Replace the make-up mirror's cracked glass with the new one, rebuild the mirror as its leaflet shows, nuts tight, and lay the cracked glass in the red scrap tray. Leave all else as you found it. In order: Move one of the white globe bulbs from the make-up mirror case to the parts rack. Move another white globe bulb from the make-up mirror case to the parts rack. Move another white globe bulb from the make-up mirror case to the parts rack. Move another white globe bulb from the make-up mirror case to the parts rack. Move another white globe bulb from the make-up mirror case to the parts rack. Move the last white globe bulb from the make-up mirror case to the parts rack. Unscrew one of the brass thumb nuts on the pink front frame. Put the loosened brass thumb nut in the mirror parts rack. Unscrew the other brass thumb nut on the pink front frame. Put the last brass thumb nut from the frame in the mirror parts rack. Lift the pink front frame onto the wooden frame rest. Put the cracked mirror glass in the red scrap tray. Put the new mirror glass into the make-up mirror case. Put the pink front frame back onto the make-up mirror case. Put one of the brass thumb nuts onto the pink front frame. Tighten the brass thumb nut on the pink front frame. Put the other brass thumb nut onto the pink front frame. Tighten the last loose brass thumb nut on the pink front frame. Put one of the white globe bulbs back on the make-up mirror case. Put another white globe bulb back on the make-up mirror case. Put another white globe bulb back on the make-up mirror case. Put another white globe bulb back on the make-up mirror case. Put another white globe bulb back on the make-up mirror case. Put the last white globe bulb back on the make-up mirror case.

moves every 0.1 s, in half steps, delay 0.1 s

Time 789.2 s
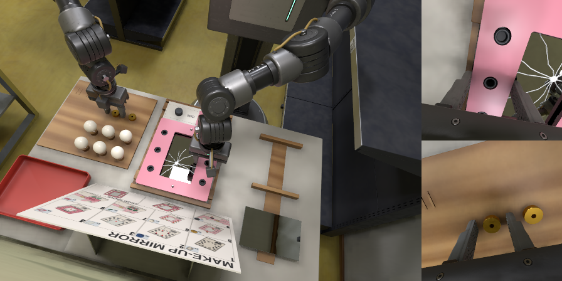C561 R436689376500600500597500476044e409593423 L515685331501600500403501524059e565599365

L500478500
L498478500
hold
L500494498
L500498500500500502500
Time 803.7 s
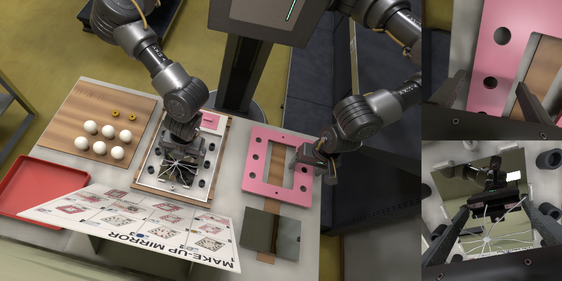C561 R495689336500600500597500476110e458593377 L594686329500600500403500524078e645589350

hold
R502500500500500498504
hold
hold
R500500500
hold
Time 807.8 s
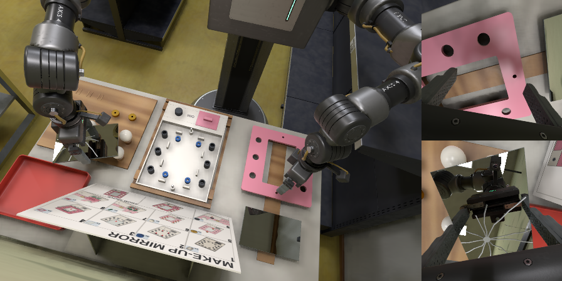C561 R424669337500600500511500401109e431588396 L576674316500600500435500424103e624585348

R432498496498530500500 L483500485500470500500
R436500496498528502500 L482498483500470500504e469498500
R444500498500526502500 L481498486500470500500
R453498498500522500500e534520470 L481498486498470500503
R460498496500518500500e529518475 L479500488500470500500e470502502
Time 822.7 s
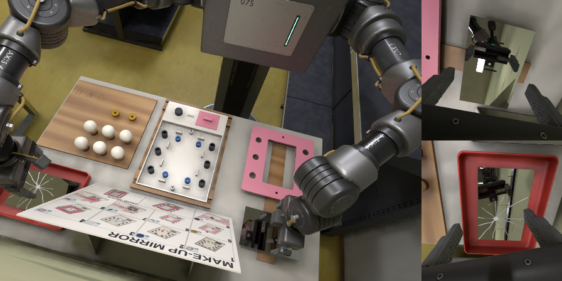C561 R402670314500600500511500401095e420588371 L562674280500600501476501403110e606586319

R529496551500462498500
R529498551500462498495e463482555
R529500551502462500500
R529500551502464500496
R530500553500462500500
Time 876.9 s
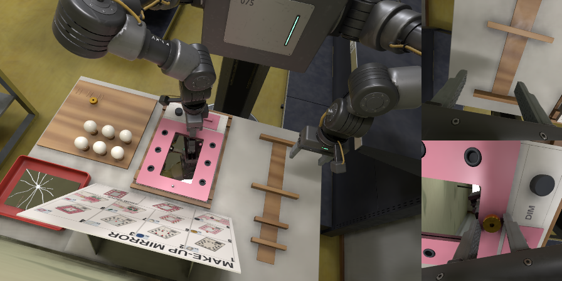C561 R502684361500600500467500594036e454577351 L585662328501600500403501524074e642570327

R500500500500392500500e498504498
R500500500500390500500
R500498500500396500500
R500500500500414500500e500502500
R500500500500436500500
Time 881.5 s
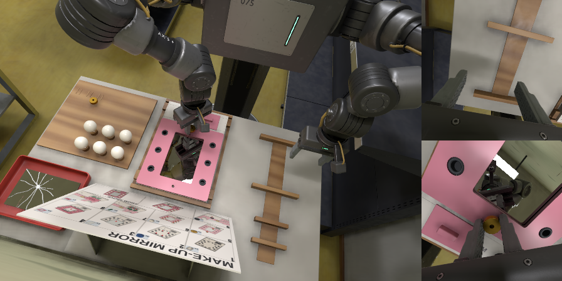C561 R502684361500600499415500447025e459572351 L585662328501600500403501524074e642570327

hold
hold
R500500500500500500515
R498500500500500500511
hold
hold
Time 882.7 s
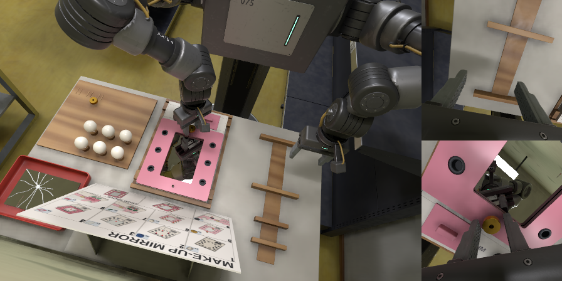C561 R502684361500600499429500430036e458572351 L585662328501600500403501524074e642570327

R500500500500392500500e496504501
R500498500500392500500
R500498500500392500500
R500500502500392500500
R498500500498390500500e500502500
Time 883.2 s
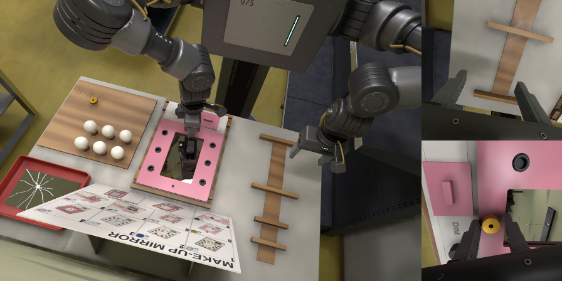C561 R502684361501600500521500402036e456574351 L585662328501600500403501524074e642570327

R500500500500392500500
R502498502500392500500
R500498502500390500500e496504501
R498500500500392500500
R498500500500392500500
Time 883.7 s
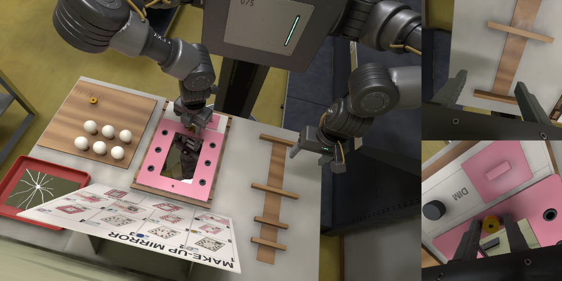C561 R502684361500600500595500468036e456575351 L585662328501600500403501524074e642570327

R500500500500394500500e498504498
R500500500500392500500
R500500500500392500500e498502500
R500500500500392500500
R500500500500390500500
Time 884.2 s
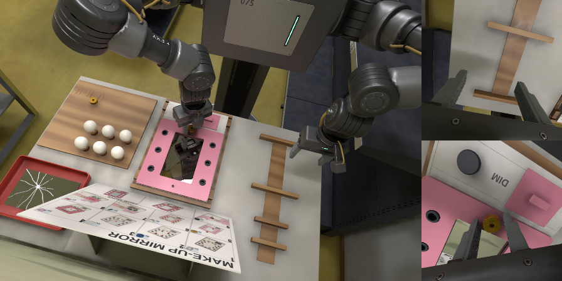C561 R502684361500600501578500563036e455576351 L585662328501600500403501524074e642570327

R500500500500390498500e498504498
R500500500500392498500
R500500502500390500500
R500500502500392500500e500504500
R500500500500392500500
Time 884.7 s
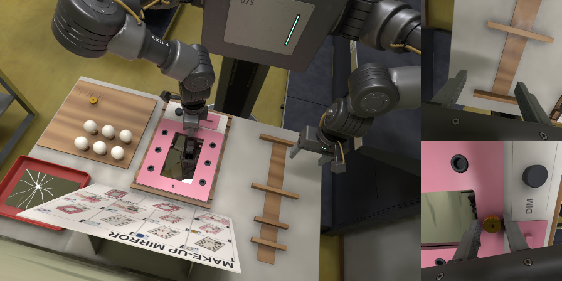C561 R502684361500600501486499599036e454577351 L585662328501600500403501524074e642570327

R498500500500390500500
R498500500500390500500e498504500
R500500500500392500500
R500500500500396500500
R500500500500414500500
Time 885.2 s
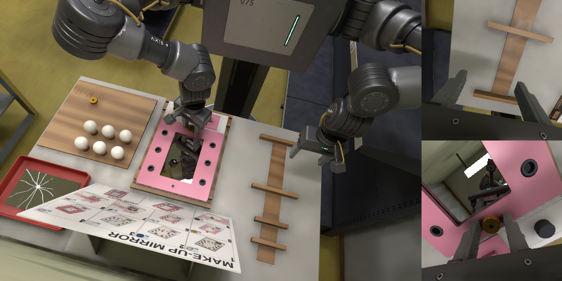C561 R502684361500600500408500540036e453579351 L585662328501600500403501524074e642570327

R500500500500440500500e502498500
R500500500500468500500
R500498500500488500500
hold
R500500500
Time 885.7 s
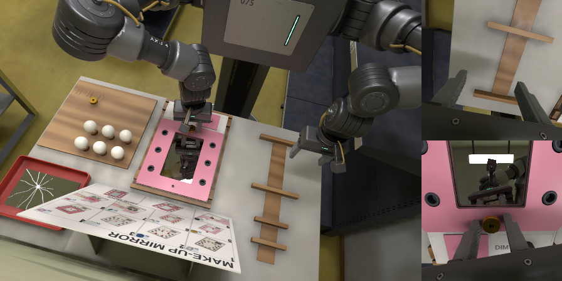C561 R502684361500600500400500502036e453579351 L585662328501600500403501524074e642570327

R500500500500502500464
hold
hold
hold
hold
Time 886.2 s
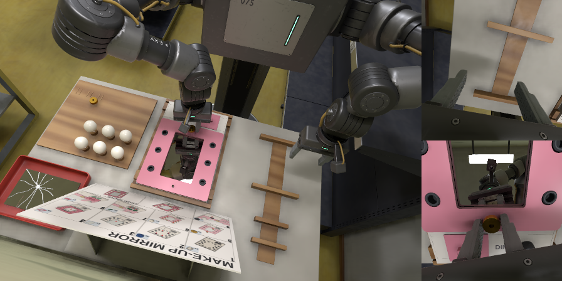C561 R502684361500600500400500503025e453579351 L585662328501600500403501524074e642570327

hold
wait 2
R500500500500522500500
R500500500500548500500
R500500500500576500500
R500500500500598500500e506494501
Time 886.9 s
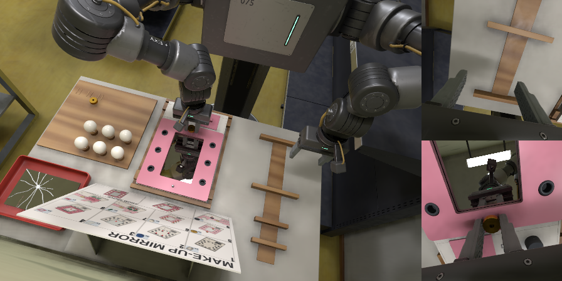C561 R502684361500600500407500536025e453579351 L585662328501600500403501524074e642570327

R500500500500606500500
R502500500500608500500
R502500500500608500500e506494501
R500500500500610500500
R502500500500610500500
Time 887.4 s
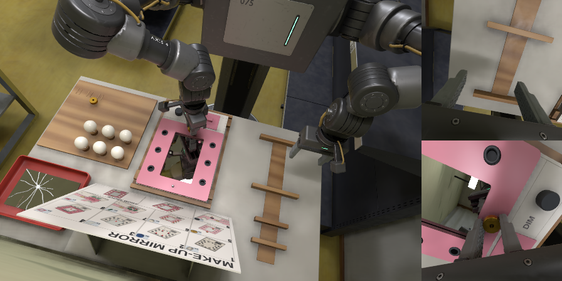C561 R502684361500600500481500598025e454577351 L585662328501600500403501524074e642570327

R502500500500610500500e506494499
R502500500500610500500
R502500500500608500500
R502500500500608500500e504494501
R502500500500608500500
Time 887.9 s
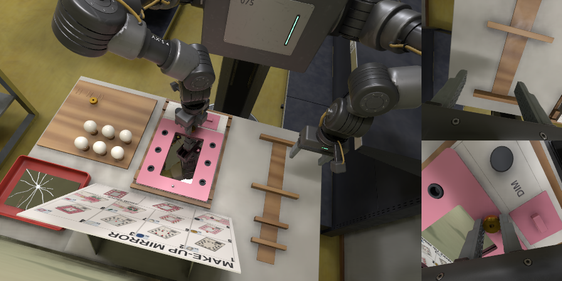C561 R502684361500600500574500567025e455576351 L585662328501600500403501524074e642570327

R502500500500608500500
R502500500500608500500e504492501
R502500498500608500500
R502500498500610500500
R502500498500610500500e506492499
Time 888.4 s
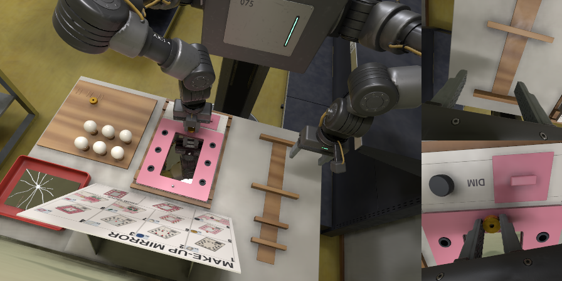C561 R502684361500600500596500472025e456575351 L585662328501600500403501524074e642570327

R502500498500610500500
R502500498500608500500
R500500498500608500500e504494501
R500500498500610500500
R500500500500610500500
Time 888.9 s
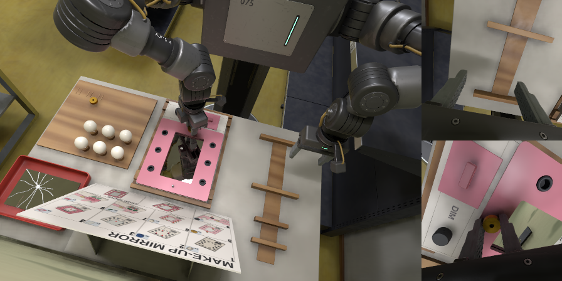C561 R502684361500600500526500403025e457573351 L585662328501600500403501524074e642570327

R500500500500608500500e508492498
R500500500500608500500
R500500500500610500500
R500500500500606500500e506494501
R500500500500584500500
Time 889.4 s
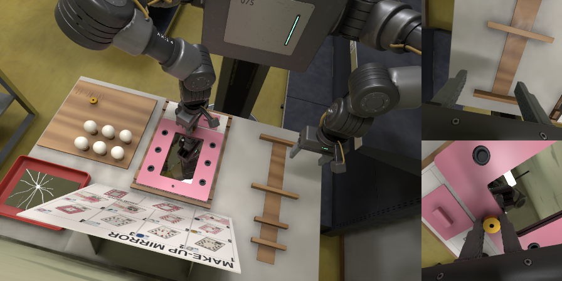C561 R502684361500600500432500427025e459572351 L585662328501600500403501524074e642570327

R500500500500562500500
R500500500500534500500
hold
hold
R500500500500500500515
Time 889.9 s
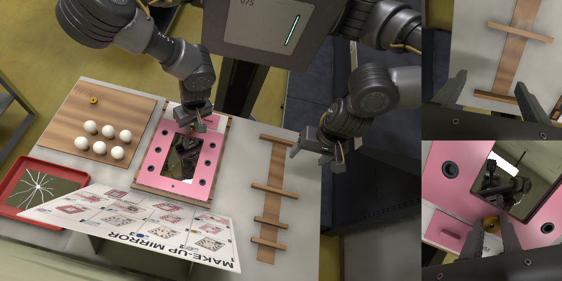C561 R502684361500600500414500449025e459572351 L585662328501600500403501524074e642570327

R500500500500500500511
hold
R500500500
hold
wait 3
R500500500500478500500
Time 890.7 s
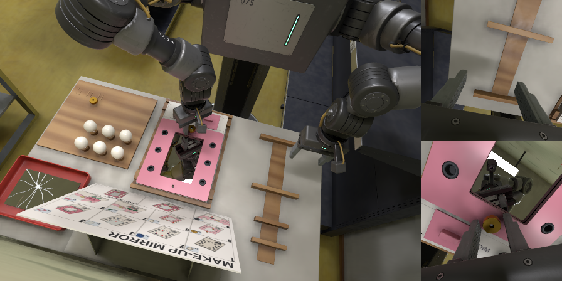C561 R502684361500600500414500449036e459572351 L585662328501600500403501524074e642570327

R500500500500452500500
R500500500500424500500e500500500
R502498500500402500500
R502498500500392500500
R500500502500392500500
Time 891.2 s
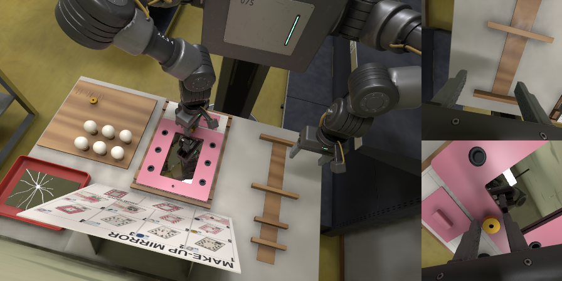C561 R502684361500600500461500408036e458573351 L585662328501600500403501524074e642570327

R498500500500392500500e496502501
R498500500500390500500
R500498500500392500500
R500500500500392500500e496504501
R500500500500392500500
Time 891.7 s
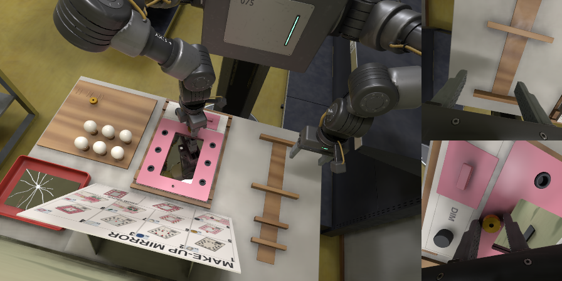C561 R502684361500600500558500419036e457574351 L585662328501600500403501524074e642570327

R500500500500392500500
R500500500500392498500e496504499
R500500500500392498500
R500500500500392500500
R500500500500390500500
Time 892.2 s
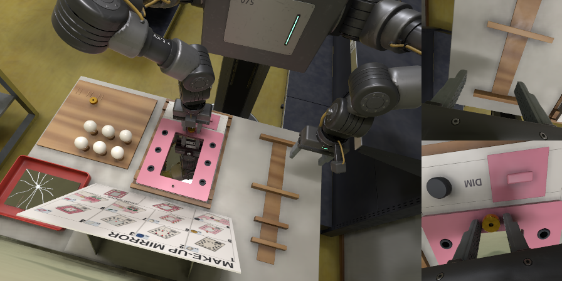C561 R502684361501600501600499507036e455575351 L585662328501600500403501524074e642570327

R500498500500390500500e498502502
R500500502500390500500
R500500502500390500500
R500498500500392500500e498500500
R500500500500392498500
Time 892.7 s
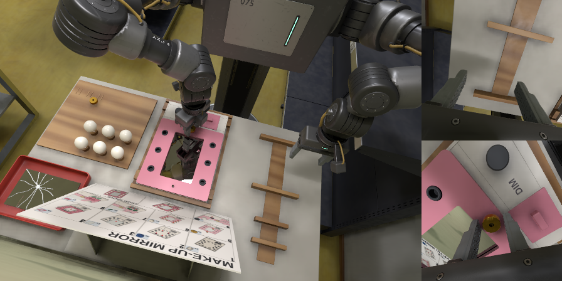C561 R502684361500600501546499589036e455577351 L585662328501600500403501524074e642570327

R500500502500390498500e498502498
R500500502500390500500
R500500500500392500500
R500500500500392500500
R498500500500392500500e500502502
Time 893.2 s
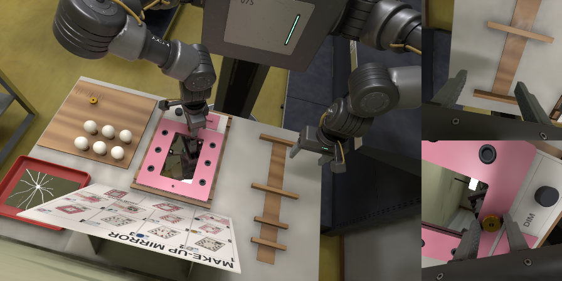C561 R502684361500600500448499586036e454578351 L585662328501600500403501524074e642570327

R498500500500390500500
R500498500500394500500
R500498500500416500500e500500500
R500500500500438500500
R500500500500466500500
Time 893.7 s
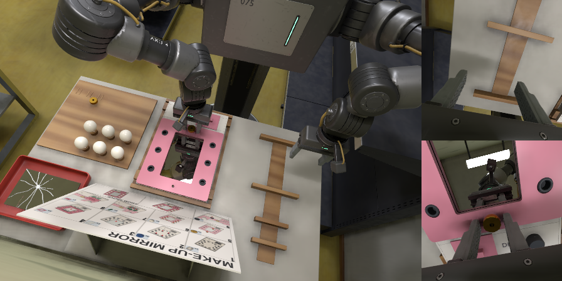C561 R502684361500600500401500512036e453579351 L585662328501600500403501524074e642570327

hold
hold
R500500500500500500464
hold
hold
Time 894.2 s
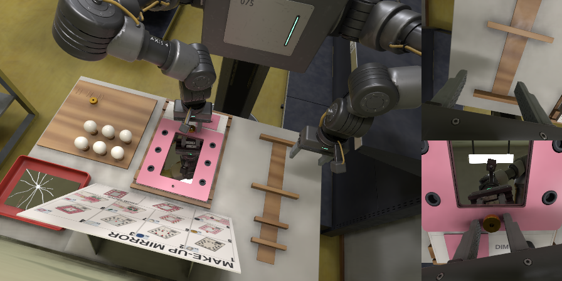C561 R502684361500600500400500502026e453579351 L585662328501600500403501524074e642570327

hold
hold
hold
R500500500500524500500
R500500500500550500500
R500500500500576500500e504494499
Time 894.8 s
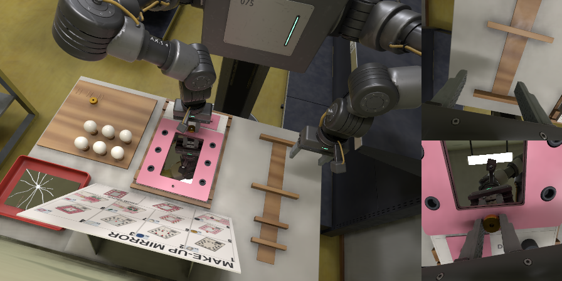C561 R502684361500600500402500521025e453579351 L585662328501600500403501524074e642570327

R500500500500596500500
R500500500500606500500
R500502500500608500500e504496501
R502502500500608500500
R502500500500608500500
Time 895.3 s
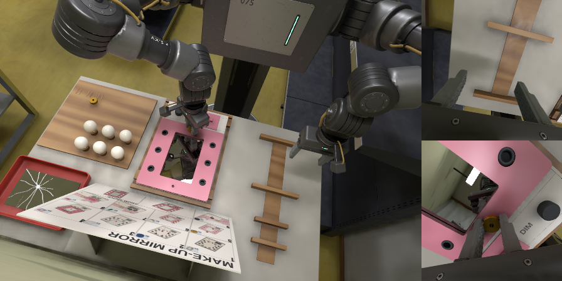C561 R502684361500600500461500592025e454577351 L585662328501600500403501524074e642570327

R502500500500608500500e504496501
R502500500500608500500
R502500500500608500500
R502500500500610500500e506494499
R502500500500608500500
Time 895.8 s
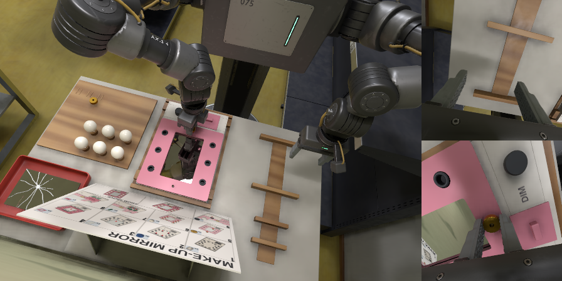C561 R502684361500600500559500581025e454576351 L585662328501600500403501524074e642570327

R502500500500608500500
R502500500500608500500e506492501
R502500500500608500500
R500500500500608500500
R500500500500608500500e506494501
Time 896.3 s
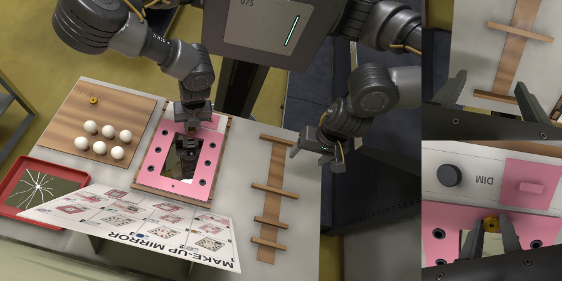C561 R502684361501600500600500492025e455575351 L585662328501600500403501524074e642570327

R500500500500608500500
R502500500500610500500
R502502500500608500500e508494498
R500502500500610500500
R500500500500610500500
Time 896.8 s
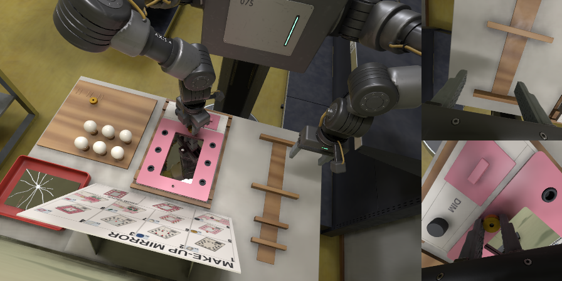C561 R502684361500600500546500411025e457573351 L585662328501600500403501524074e642570327

R500500500500610500500e506494501
R500500500500608500500
R500500500500608500500
R500500500500610500500e506494499
R500500500500604500500
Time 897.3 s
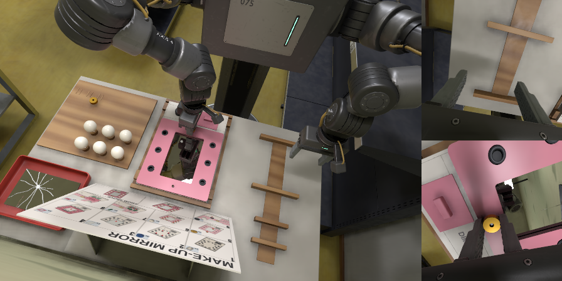C561 R502684361500600500448500415025e458572351 L585662328501600500403501524074e642570327

R500500500500586500500
R500500500500562500500e504494501
R500500500500534500500
hold
hold
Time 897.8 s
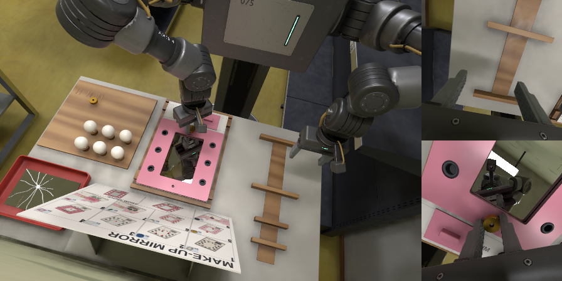C561 R502684361500600500414500450025e459571351 L585662328501600500403501524074e642570327

hold
R500500500500500500514
R500500500500500500511
hold
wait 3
R500500500500476500500
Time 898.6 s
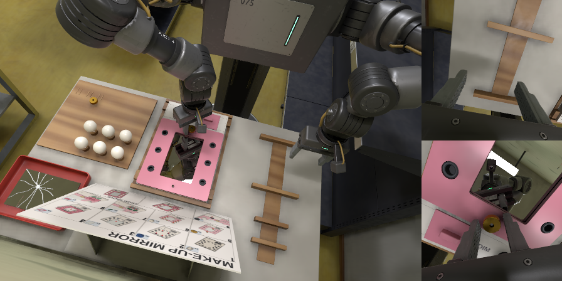C561 R502684361500600500414500450036e459571351 L585662328501600500403501524074e642570327

R500500500500450500500
R500500500500424500500
R500500500500404500500e498502500
R500500500500394500500
R500498500500392500500
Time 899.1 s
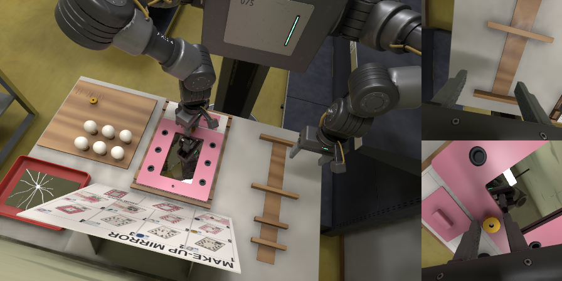C561 R502684361500600500461500408036e458572351 L585662328501600500403501524074e642570327

R500498500500392500500e496504499
R500500500500392500500
R502500500500392500500
R500500500500390500500e496504501
R500500500500390500500
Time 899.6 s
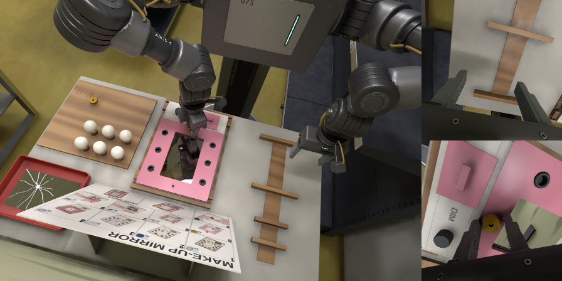C561 R502684361500600500558500419036e457574351 L585662328501600500403501524074e642570327

R500500502500392500500
R500500502500394500500e496502501
R500500502500392498500
R500500500500392500500e496502499
R500500500500392500500
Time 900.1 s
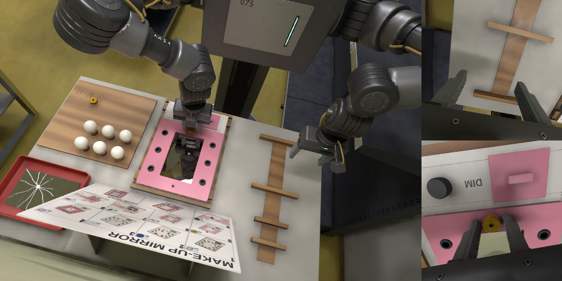C561 R502684361501600500600499507036e455575351 L585662328501600500403501524074e642570327

R500500500500390500500
R500500500500392500500e498504500
R500500500500392500500
R500500500500392500500e498502500
R498500500500390500500
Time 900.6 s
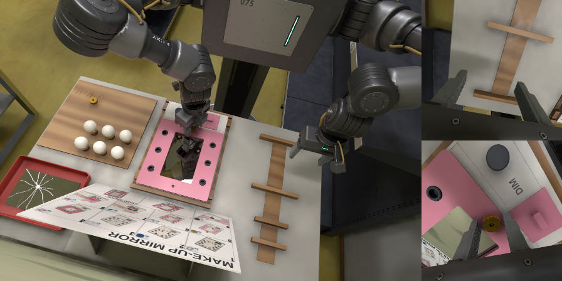C561 R502684361500600501546500589036e455577351 L585662328501600500403501524074e642570327

R498500500500390500500e498502498
R500500500500392500500
R502500500500392500500
R500500500500392500500e498504500
R500498500500392500500
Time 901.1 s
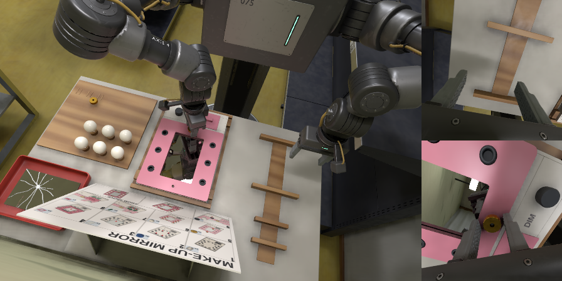C561 R502684361499600500448500585036e454578351 L585662328501600500403501524074e642570327

R500498500500392500500
R500500500500394500500e498502500
R500500500500414500500
R500500500500438500500
R500500500500468500500
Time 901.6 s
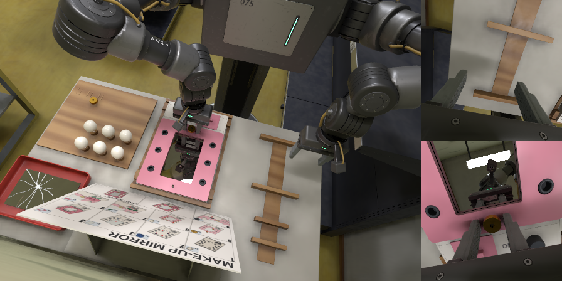C561 R502684361500600500401500512036e453579351 L585662328501600500403501524074e642570327

R500500500500490500500
hold
hold
R500500500500500500464
hold
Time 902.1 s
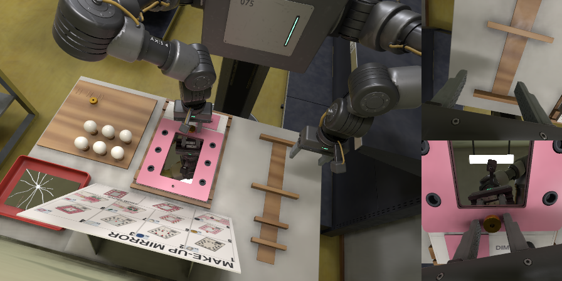C561 R502684361500600500400500503033e453579351 L585662328501600500403501524074e642570327

hold
hold
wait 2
R500500500500522500500
R500500502500550500500
R500500502500576500500e504494499
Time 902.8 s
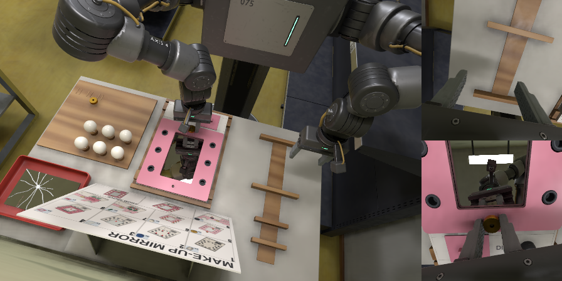C561 R502684361499600500401500514024e453579351 L585662328501600500403501524074e642570327

R500500502500598500500
R500500502500606500500
R500500502500608500500e504494501
R500500500500610500500
R502500500500608500500
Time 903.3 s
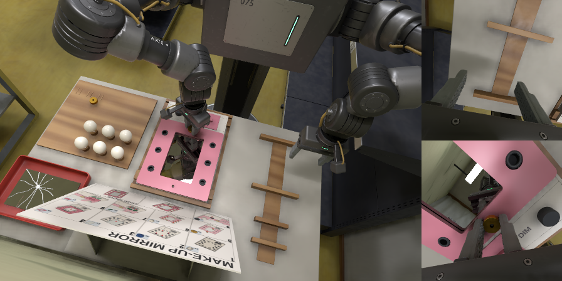C561 R502684361499600500452500588024e454578351 L585662328501600500403501524074e642570327

R502500500500608500500e504494499
R502500500500608500500
R502500500500610500500e502494502
R502500498500610500500
R502500498500610500500e502494500
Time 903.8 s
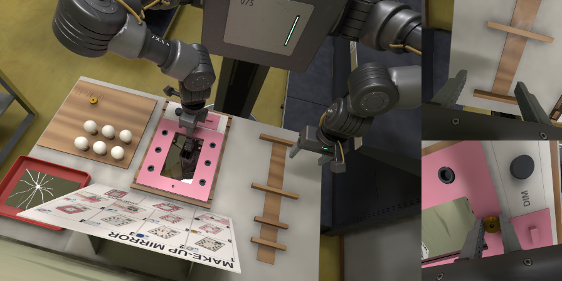C561 R502684361500600501550500586024e455576351 L585662328501600500403501524074e642570327

R502500498500608500500
R502500498500608500500e504494501
R500500498498608500500
R500500498498610500500
R500500498500612500500e504494499
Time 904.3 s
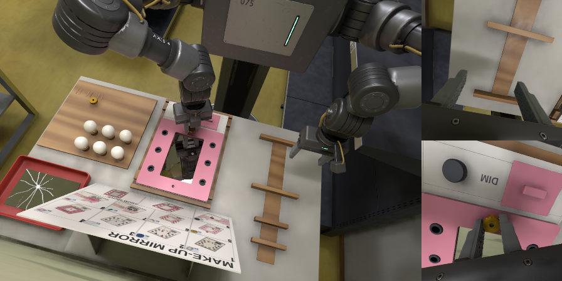C561 R502684361500600500600500504024e455575351 L585662328501600500403501524074e642570327

R500500498500610500500
R500500498500608500500
R500500500500610500500e506492501
R500500500500612500500
R502500500500610500500
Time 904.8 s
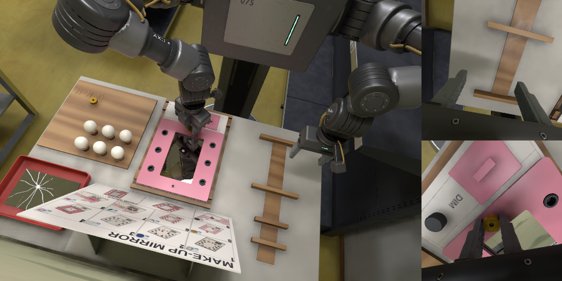C561 R502684361501600500555500417024e457574351 L585662328501600500403501524074e642570327

R502500500500612500500e508494500
R500500500500612500500
R500500500500612500500
R500500500500612500500e508492500
R500500498500608500500
